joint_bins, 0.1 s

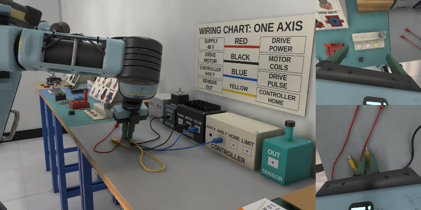R joints 106 33 -105 105 87 -54 -20, 446 -59 19, -1 34 -94, 100 3 0, 11. L joints 118 91 -84 131 -92 77 -157, 403 384 213, 40 -13 -91, -31 -95 0, 110. Torso joints 453. Base. Camera 78 -989 350, 46 86 -22, 88 -47 0

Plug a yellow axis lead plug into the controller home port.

131 130 130 131 130 125 131 0 128 128 128 128 128 128 128 255 128 128 128 128
